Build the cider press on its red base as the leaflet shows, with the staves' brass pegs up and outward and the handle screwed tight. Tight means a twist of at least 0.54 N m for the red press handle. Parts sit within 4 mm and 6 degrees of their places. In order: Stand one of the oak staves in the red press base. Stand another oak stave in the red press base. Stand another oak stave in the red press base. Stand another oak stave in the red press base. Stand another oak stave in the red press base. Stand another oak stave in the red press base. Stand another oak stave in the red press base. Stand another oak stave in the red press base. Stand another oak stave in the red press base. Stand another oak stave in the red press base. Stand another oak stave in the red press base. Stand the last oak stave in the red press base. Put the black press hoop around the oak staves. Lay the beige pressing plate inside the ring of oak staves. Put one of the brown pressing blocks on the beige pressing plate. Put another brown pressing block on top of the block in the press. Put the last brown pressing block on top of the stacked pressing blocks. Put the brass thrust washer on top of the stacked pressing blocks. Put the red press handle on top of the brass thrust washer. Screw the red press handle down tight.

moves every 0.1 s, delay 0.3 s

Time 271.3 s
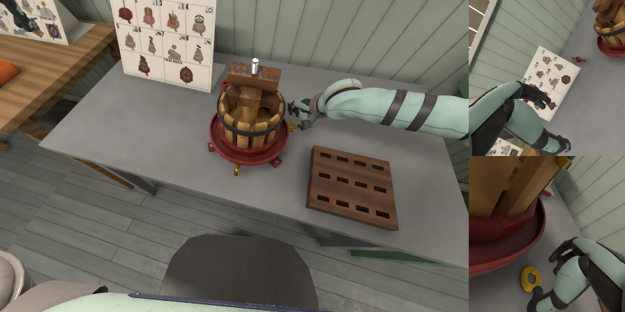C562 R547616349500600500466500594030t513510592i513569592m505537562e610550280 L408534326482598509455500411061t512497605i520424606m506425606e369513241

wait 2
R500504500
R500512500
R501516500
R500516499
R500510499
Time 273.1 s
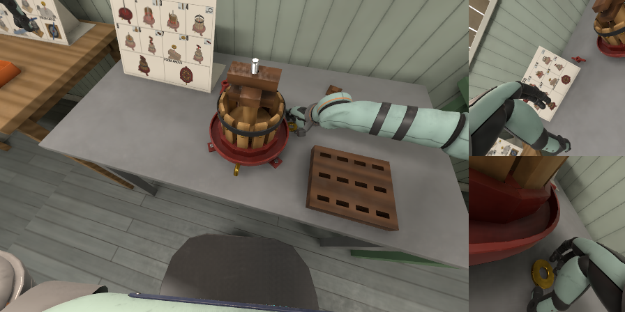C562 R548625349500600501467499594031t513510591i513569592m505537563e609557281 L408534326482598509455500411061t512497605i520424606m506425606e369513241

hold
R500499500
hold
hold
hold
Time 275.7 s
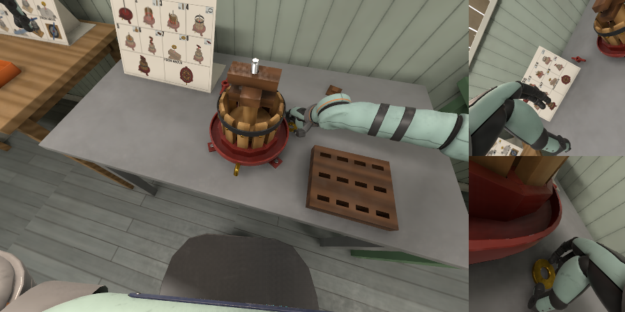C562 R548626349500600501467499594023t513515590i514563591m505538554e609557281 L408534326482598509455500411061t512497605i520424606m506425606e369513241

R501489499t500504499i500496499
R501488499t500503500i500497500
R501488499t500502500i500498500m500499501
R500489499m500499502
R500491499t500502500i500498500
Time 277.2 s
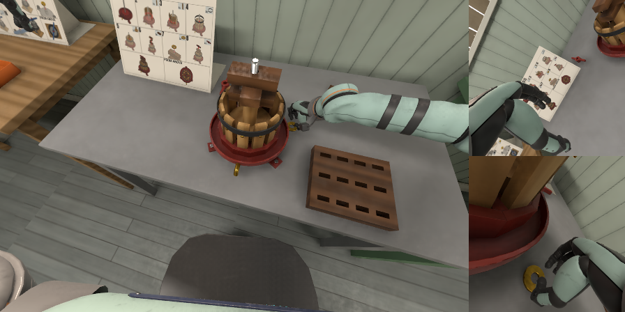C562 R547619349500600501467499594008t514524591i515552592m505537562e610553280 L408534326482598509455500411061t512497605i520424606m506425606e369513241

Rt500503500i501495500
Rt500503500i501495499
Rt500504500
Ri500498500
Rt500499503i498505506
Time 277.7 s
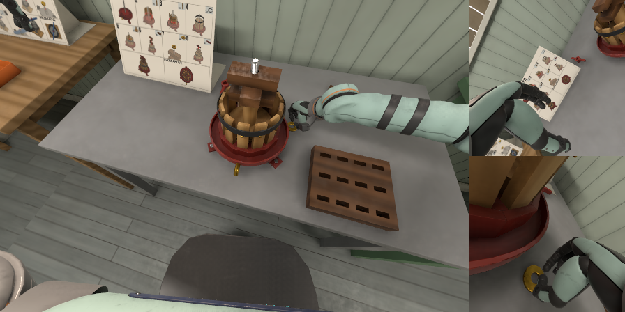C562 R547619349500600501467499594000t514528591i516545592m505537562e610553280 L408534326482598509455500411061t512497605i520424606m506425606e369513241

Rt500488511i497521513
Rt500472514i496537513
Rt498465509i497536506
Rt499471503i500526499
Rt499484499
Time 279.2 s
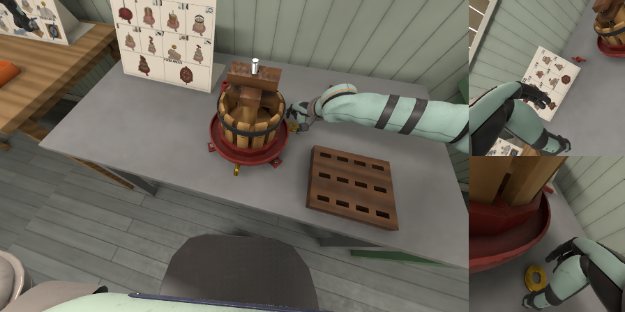C562 R547620349500600500466500594037t513505605i513574605m505537562e609554281 L408534326482598509455500411061t512497605i520424606m506425606e369513241

R500503499t500508500i500494500m500500498
R501503499t499500500i499500500m500500501
R501498499t500498500m500500501
Ri500501500
hold
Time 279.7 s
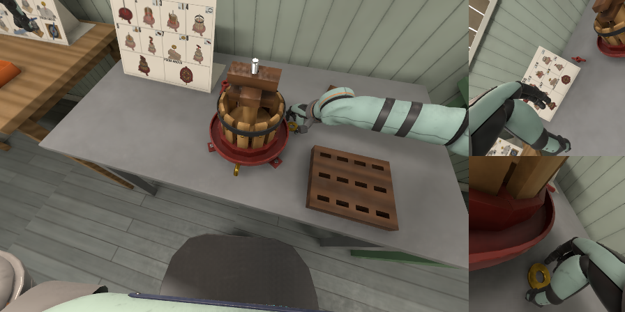C562 R547622349500600500466500594029t513511605i513570605m505537561e609555281 L408534326482598509455500411061t512497605i520424606m506425606e369513241

hold
hold
hold
R500499499501500500500
R500500500502500501500
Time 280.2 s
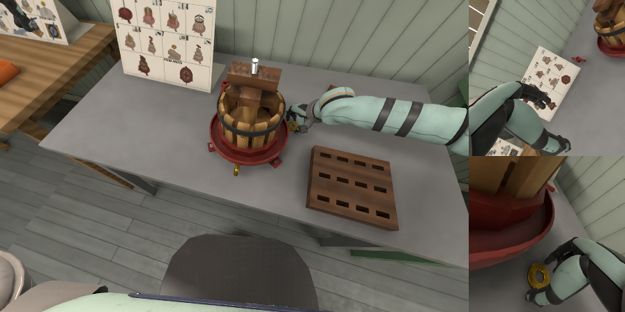C562 R547622349500600500466500594032t513509605i513570605m505537563e609555281 L408533326482598509455500411061t512497605i520424606m506425606e369513241

R500500500502500501500
R501501499t500501500
Rt500505500i500496500
Ri500495500
Rt500505500
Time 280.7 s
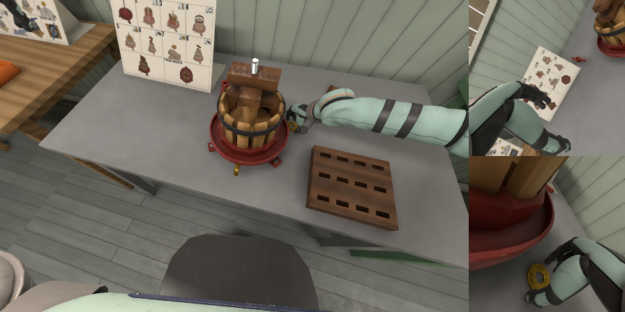C562 R547622350499600502466498594033t513507605i513570605m505537563e609556280 L408534326482598509455500411061t512497605i520424606m506425606e369513241

R500500500i500495500
Ri500495500
Rt500505500i500495500
R501500499t500505500i500494500
Rt500505500i500494500
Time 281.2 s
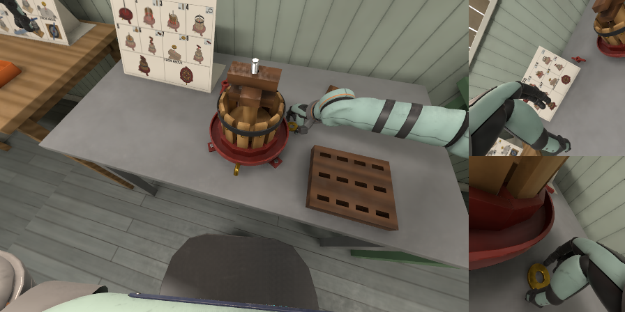C562 R547622350499600501466498594029t513509605i513564606m505537563e609555281 L408534326482598509455500411061t512497605i520424606m506425606e369513241

Rt500505500i500494500
Rt500502500i500497500
Rt500507499i501494498m500500499
Rt500508499i501493498m500500497
Rt500510499i501492498
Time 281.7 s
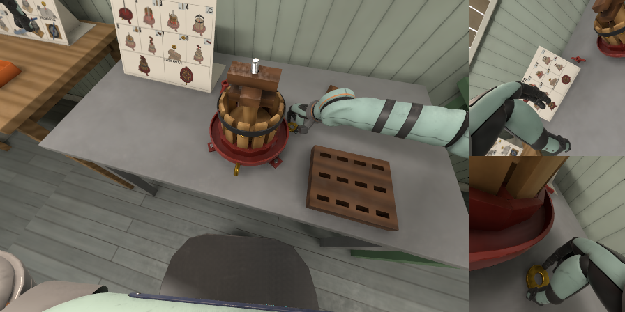C562 R547622350499600502466498594024t513511605i513558605m505537562e609555280 L408534326482598509455500411061t512497605i520424606m506425606e369513241

Rm500500497
Rm500500497
R501501499t501509499
hold
Rm500500498
hold
Rt500505500i500496500
R500499499t500501500i500499500m500500501
R501497499t500499500i500501500
Rt500499500i500501500
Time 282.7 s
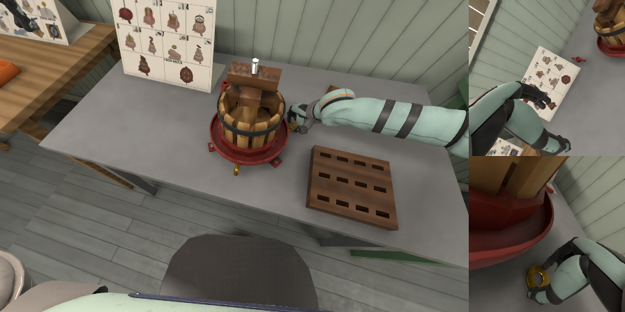C562 R547622350499600502466498594023t513512604i513557605m505537556e609556280 L408534326482598509455500411061t512497605i520424606m506425606e369513241

R500498498t500498500i500502500
R501498495t500497500i500503500
R501499494500501500500t500494500i500510500m500500502
R501501496t500496500i500510500m500500503
R501503499t500499500m500500504
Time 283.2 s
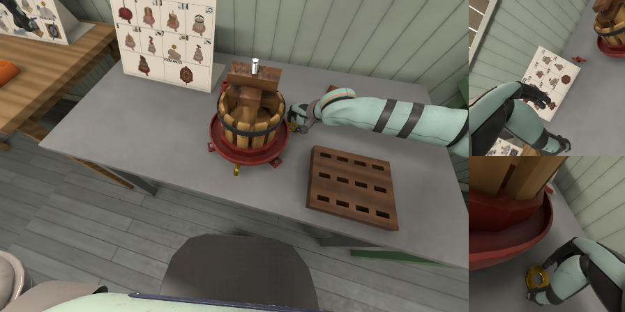C562 R548621349499600502466498594026t513510605i513560606m505537557e610555280 L408533326482598509455500411061t512497605i520424606m506425606e369513241

R500503499t500502500
R500504499t500503500m500500502
R500505499t501504500
R501505499m500500501
hold
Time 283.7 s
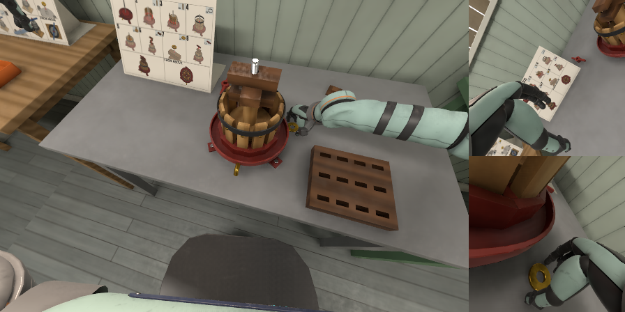C562 R548622349499600501467498594035t512506604i513570606m505537562e610556280 L408534326482598509455500411061t512497605i520424606m506425606e369513241

Rt502505501
Ri500498500
Rt502508500i501494500m500500498
Rt502510499i501492499m500500497
hold
Rt501514499i500491499m500500497
Rt501515499i500492499
Rt501516499i500492499m500500497
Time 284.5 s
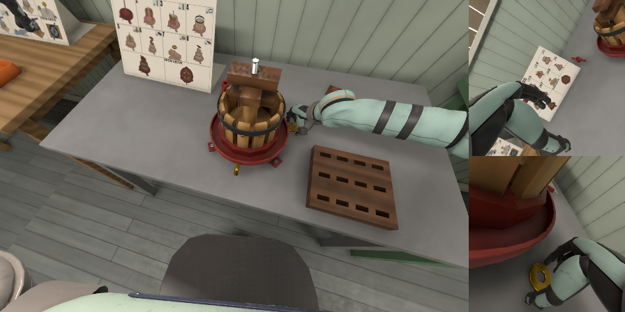C562 R548622349500600501467499594032t512506604i513566605m505537560e610556280 L408534326482598509455500411061t512497605i520424606m506425606e369513242

Rt502516499
Rt502514499m500500497
Rt502512499i500499500
hold
Rm500500501
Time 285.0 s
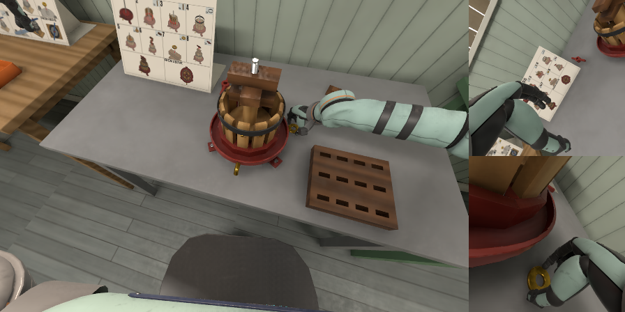C562 R548622349500600501467499594025t512510604i513557604m505537556e610556281 L408534326482598509455500411061t512497605i520424606m506425606e369513242

Rt501511500
R500504500
hold
R501504500i500498500
R501503500
R501502500t501511499
R501501500t501511499i500497500
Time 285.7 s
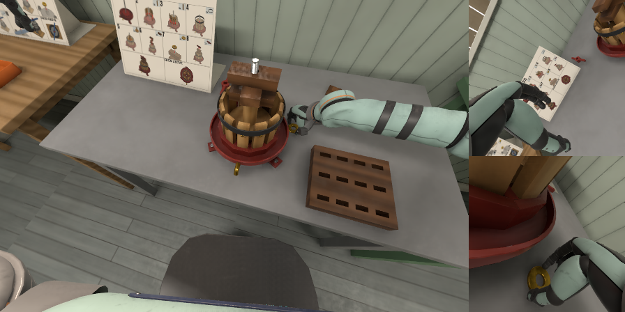C562 R548622348500600501467499594025t512510604i513558604m505537556e610556281 L408534326482598509455500411061t512497605i520424606m506425606e369513242

R500500500t501511499
R500499500i501495499
R500498499
R501496499t500508499
R501496499t501509499
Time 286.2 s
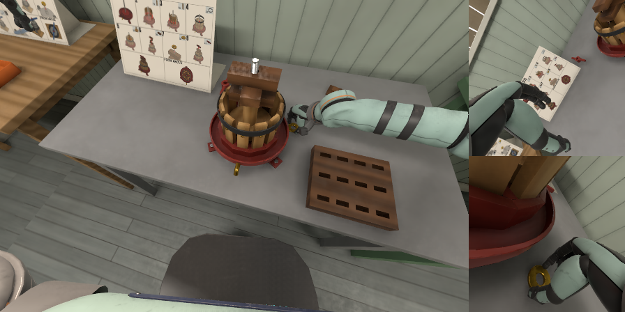C562 R548622348499600501467498594021t512514604i513559605m505537556e610555280 L408533326482598509455500411061t512497605i520424606m506425606e369513241

R500495499t501508499i500496499
R500494499
R500494499t501504500i500497500
R500499499t500499501i499502501m500500506
Rt499501501i499501501
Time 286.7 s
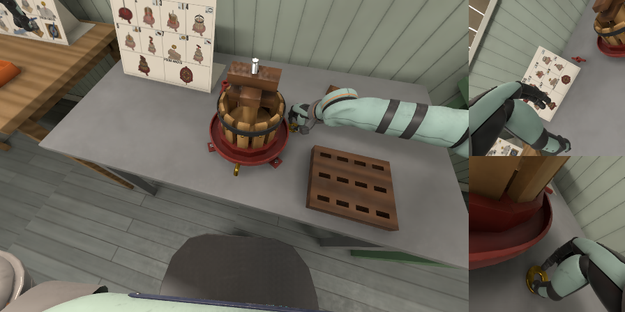C562 R548620348499600502467498594007t513525603i514553604m505537556e610554279 L408533326482598509455500411061t512497605i520424606m506425606e369513241

Rt499502501i499500501
Ri500498501m500500502
Rt500504500i500497500
Rt500505500i500495500
Ri500495500
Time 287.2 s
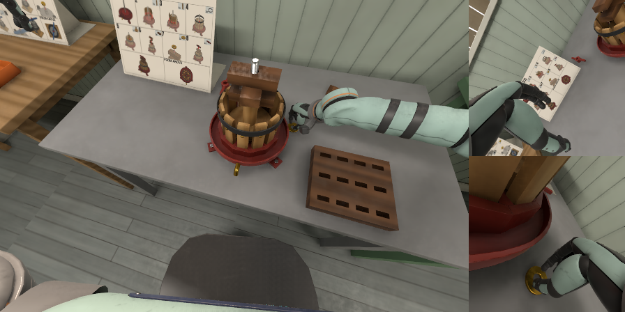C562 R548620348499600502467498594006t513527604i513554605m505537562e610554279 L408533326482598509455500411061t512497605i520424606m506425606e369513241

Rt500504500i501496500
Rt500504500i501495500
Rt500504500i501495500
Ri500497500
Rt500494502i499508502
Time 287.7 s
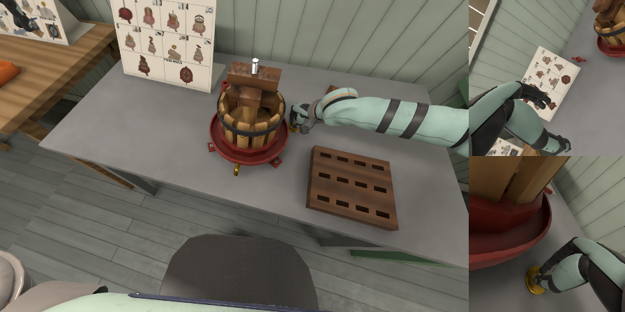C562 R548620348499600502467498594000t513533605i514547606m505536562e610554279 L408533326482598509455500411061t512497605i520424606m506425606e369513241

Rt499478503i498521503
Rt500466501i499533501
Rt501468498i500532497
Rt501478497
Rt500484496i500514496
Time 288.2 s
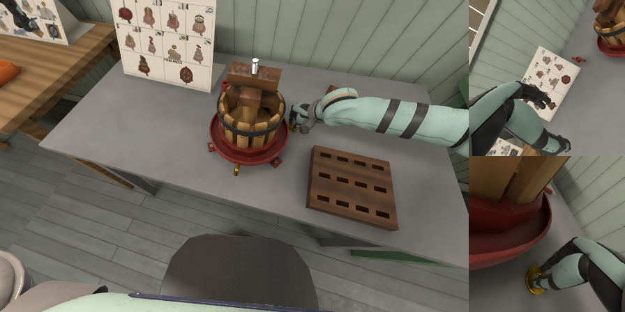C562 R548620348499600502467498594031t512510607i512571608m505537562e610554279 L408533326482598509455500411061t512497605i520424606m506425606e369513241

hold
Ri500507498
hold
hold
hold
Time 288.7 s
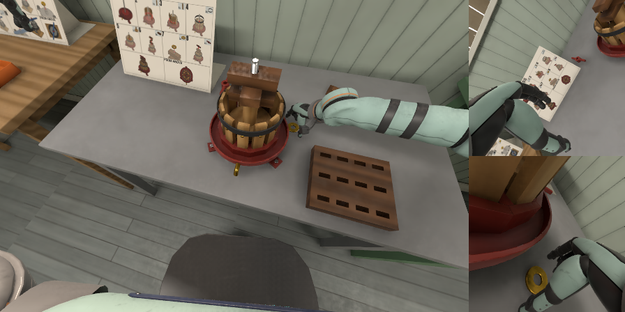C562 R548620348499600502467498594059t513490603i513586605m505537562e610554279 L408533326482598509455500411061t512497605i520424606m506425606e369513241

hold
R502500499499500500500t500508500i500496501
R503501499498500499500t500512497i500491499
R502502500t500516490i500489495
R500502500t500513488i500487488
R500503499t501506495i500492494
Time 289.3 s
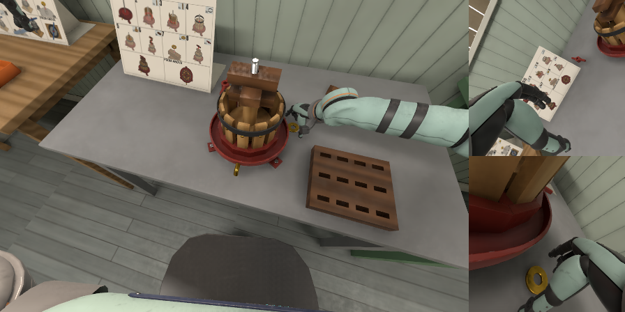C562 R548621348500600500467500594051t513496603i513584605m505537562e610554280 L408533326482598509455500411061t512497605i520424606m506425606e369513241

R501503499t500503500i500496499m500500499
R501502499t500501497i500499496m500500501
R500502498t499500499i500501499m500500501
R500501498t500502500i501498499m500500499
R501500499t500500499i500499497m499500500
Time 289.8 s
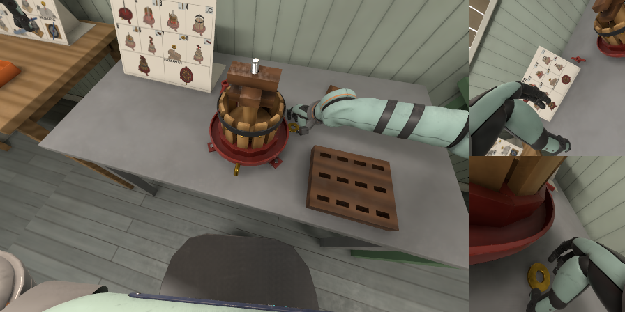C562 R548623348500600500467500594032t513509594i513571597m505537562e610555280 L408533326482598509455500411061t512497605i520424606m506425606e369513241

Rt500501498i500499499m500500499
R500499499t500504498i500497499m500500499
Rt500499500i500501500m500500501
Rt500501500i500498499m501500500
Rt500503500i500496499m500500498
R501499498500499501500t500499499i500500498m500500501
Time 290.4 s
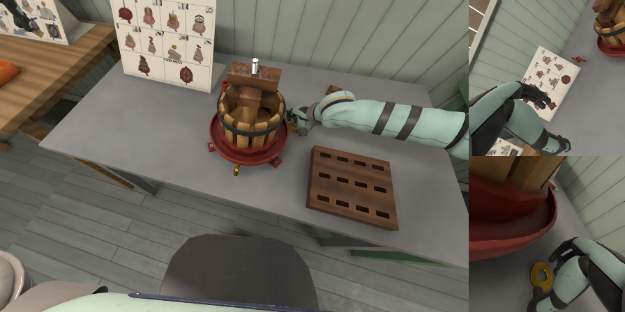C562 R548624348500600500467500594029t513511592i513569594m505536562e610556280 L408533326482598509455500411061t512497605i520424606m506425606e369513241

R502500498t500499500i500501500m500500501
R501502498t500498499i500502499
R500503499t500498499i500502499
R500503499t500499499
R501502499
hold
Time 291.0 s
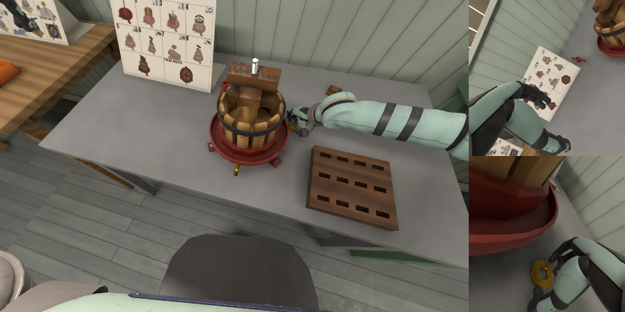C562 R548625348499600500466500594029t513511591i513568592m505536562e610557279 L408533326482598509455500411061t512497605i520424606m506425606e369513241

hold
hold
R501501500499500499500
R500501500498500499500
R500501499t499499500
hold
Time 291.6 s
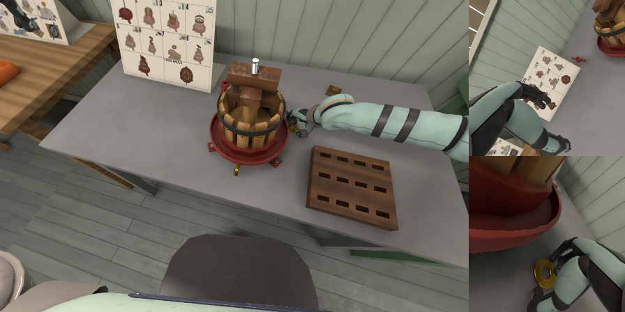C562 R549626348500600499466501594030t513510591i513569591m506536562e609557280 L408534326482598509455500411061t512497605i520424606m506425606e369513241

hold
Ri499500501
hold
Ri499500502
Rt500502500i500498501
Rt501505500i501495501
hold
Rt501505500
Rt500504500i500495501
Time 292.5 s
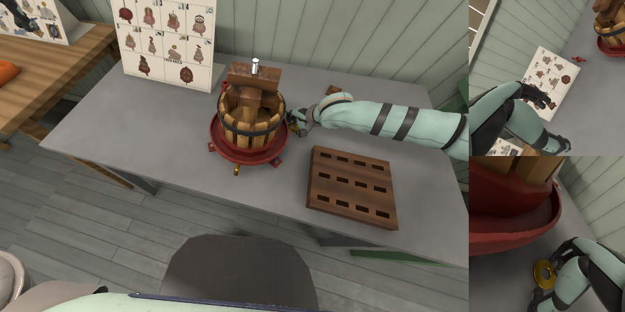C562 R549625348500600498466502594029t513511591i513568591m506536562e609557280 L408534326482598509455500411061t512497605i520424606m506425606e369513241

Rt500503500
Rt500501500i500495501
Rt500499500i500498500
Rt500501499i500497499m500500497
hold
Rt500504499i500496500
Rt501505499i501495500m500500497
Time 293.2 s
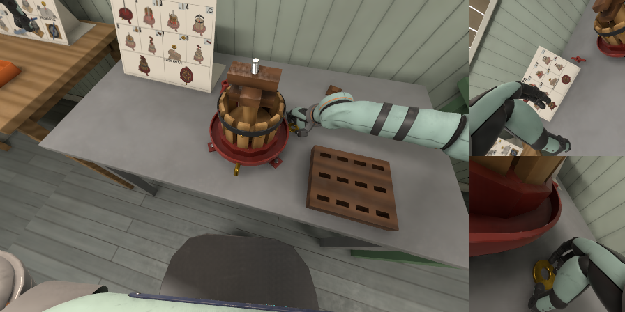C562 R549626348500600498466502594022t513515591i514563591m506537562e609557280 L408534326482598509455500411061t512497605i520424606m506425606e369513241

Rt501508499i501492499
R501501499t501509498i502490498m500500497
Rt501510498i502489497m500500497
hold
Rm500500498
Rm500500498
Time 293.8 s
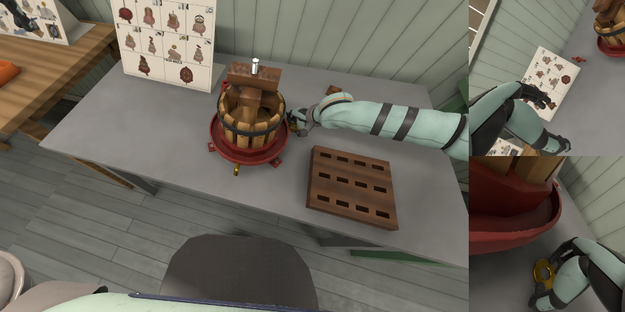C562 R549626348500600498466502594021t514516590i514563591m506537556e609557280 L408534326482598509455500411061t512497605i520424606m506425606e369513241

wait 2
R500500498m500501499
R500499498
R500498499
R500497499
R500495499
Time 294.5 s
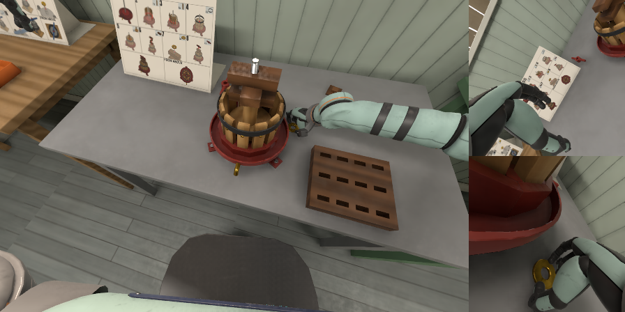C562 R549625348500600498466502594021t514516591i514563591m506538553e609557280 L408534326482598509455500411061t512497605i520424606m506425606e369513241

R500494499
R501494499
R501494499
R500494499
R500494499
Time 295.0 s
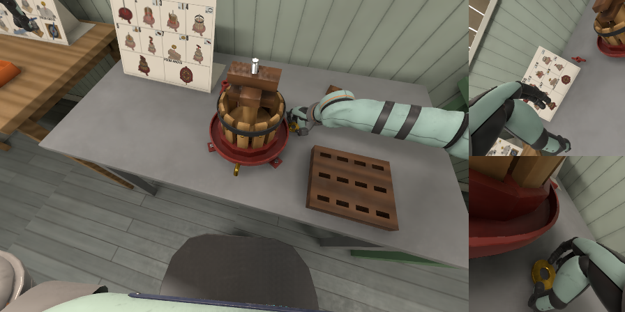C562 R549624348500600498466502594021t514516591i514562591m506538553e609556280 L408533326482598509455500411061t512497605i520424606m506425606e369513241

R500495499
R500496499
hold
hold
hold
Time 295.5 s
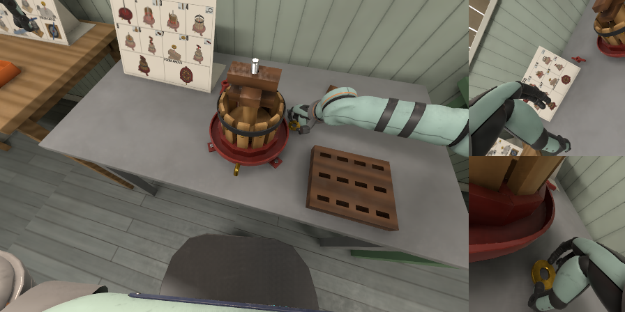C562 R549622348500600498466502594021t514516591i514562591m506538553e610555280 L408533326482598509455500411061t512497605i520424606m506425606e369513241

R500488499
R500478499
R501474499
R501471499500501500500
R500464499499504500500
R500457499499507500500
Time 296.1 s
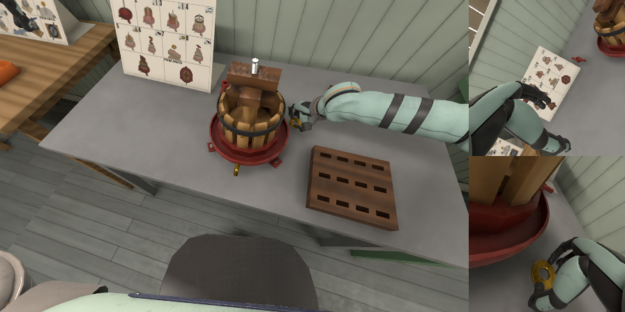C562 R549615348500600498466502594021t514516591i514562591m506538553e611550279 L408533326482598509455500411061t512497605i520424606m506425606e369513241

R500453499500508501500
R500450499500509501500e498472500
R500449499499509500500
R501450499499509500500
R501451499499509501500
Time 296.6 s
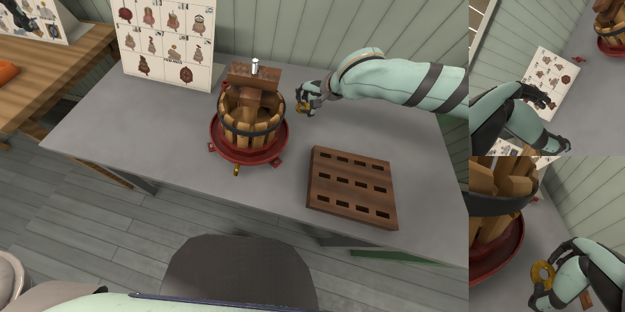C562 R548592348499600498478502598021t514516591i514562591m506538553e611538279 L408534326482598509455500411061t512497605i520424606m506425606e369513241

R501450499500509501500
R499450499500509500500
R495451498499509500500
R486454494499509500500
R478459491500509500500
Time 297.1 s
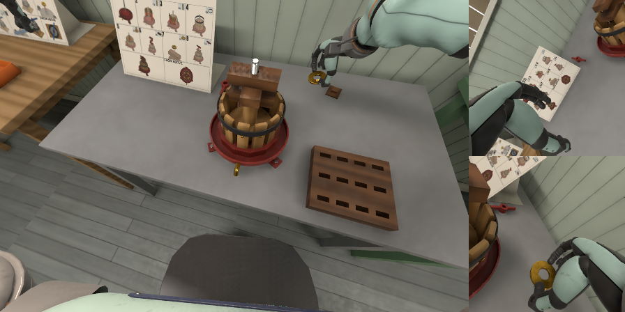C562 R548565348497600497495503600021t514516591i514562591m506538553e609524278 L408534326482598509455500411061t512497605i520424606m506425606e369513241

R468469489500509501500
R460480488500509501500
R455489487500509500500
R454495486500509500500
R456498485500508501500
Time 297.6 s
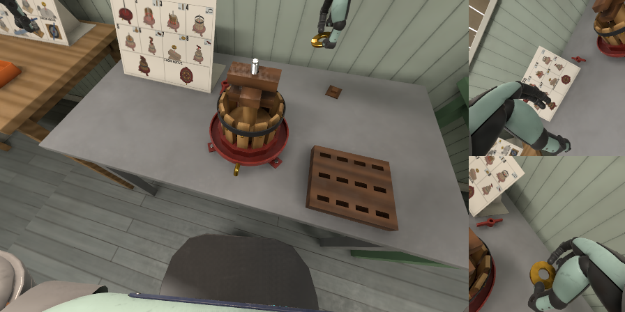C562 R534547344495600497513504599021t514516591i514562591m506538553e597511283 L408534326482598509455500411061t512497605i520424606m506425606e369513241

R460499486500507501500
R469501489500505501500
R479503492
R488509496
R494513498
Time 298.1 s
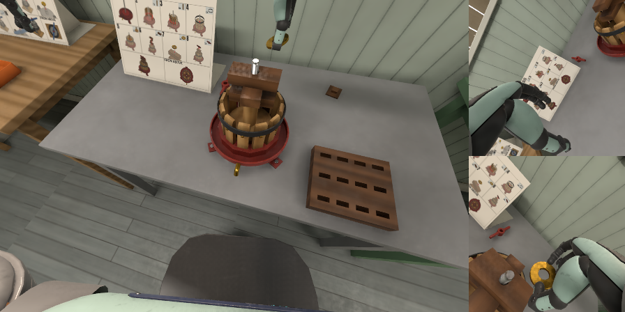C562 R512546337495600497527504596021t514516591i514562591m506538553e578502289 L408534326482598509455500411061t512497605i520424606m506425606e370513241

R498509498
hold
R501498498500501500500
hold
hold
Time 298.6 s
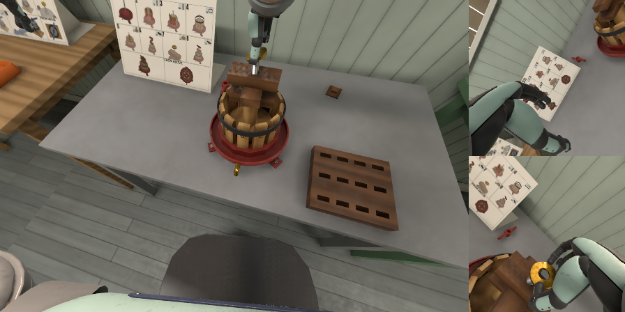C562 R507551336494600497527504596021t514516591i514562591m506538553e575503290 L408534326482598509455500411061t512497605i520424606m506425606e370513241

hold
hold
R502499499
hold
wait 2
R501499499501500503500
